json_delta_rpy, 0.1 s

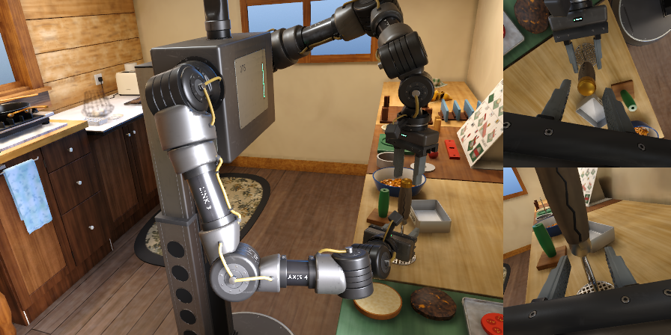R 525 -18 78, 33 93 -14, 94 -34 0, 50. L 522 -25 232, 0 0 -100, -74 68 0, 46. Base. Camera 493 -923 632, -35 85 -39, 93 35 -7

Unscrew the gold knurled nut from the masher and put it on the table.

{"right": {"position": {"x": 0.8, "y": 2.2, "z": -0.1}, "rotation": {"roll": 0.1, "pitch": 0.0, "yaw": -0.2}, "grip": 0.12}, "left": {"position": {"x": 0.0, "y": 0.0, "z": -2.7}, "rotation": {"roll": 0.0, "pitch": 0.0, "yaw": -6.0}}}
